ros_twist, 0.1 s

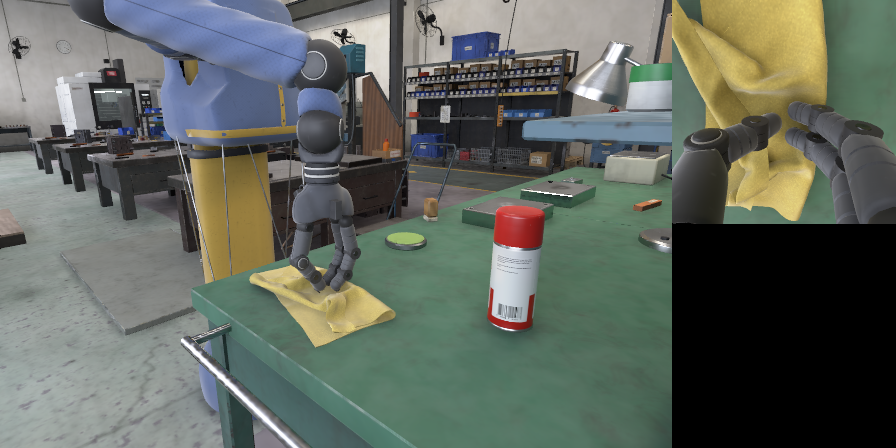R 880 -374 873, 1 -1 -100, 16 99 -1, 4, tips 0 -14 176, 15 13 178, -15 12 178. Camera 1411 -822 1175, -72 64 -28, 67 74 -3

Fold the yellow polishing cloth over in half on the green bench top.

twist: {linear: {x: 0.006, y: -0.010, z: 0.097}, angular: {x: 0.00, y: 0.00, z: 0.00}}
gripper: {position: 0.042}
thumb: {thumb_x: 0.000, thumb_y: -0.111, thumb_z: -0.010}
index: {index_x: 0.000, index_y: 0.114, index_z: -0.010}
middle: {middle_x: 0.000, middle_y: 0.081, middle_z: -0.010}
